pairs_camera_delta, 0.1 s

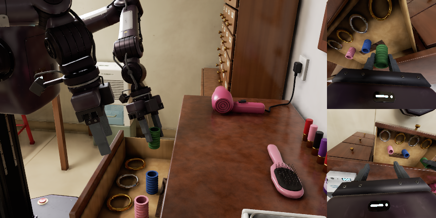R -122 63 615, 24 89 40, -14 -37 92, 71. L -29 85 928, 30 95 5, 71 -26 66, 37. Camera 1195, 1 -93 -38

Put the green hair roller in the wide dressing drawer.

R: position x=+0 y=+0 z=+0 | L: position x=-1 y=+25 z=+11 rotation rx=+0.1 ry=+0.5 rz=+0.2 grip=-3
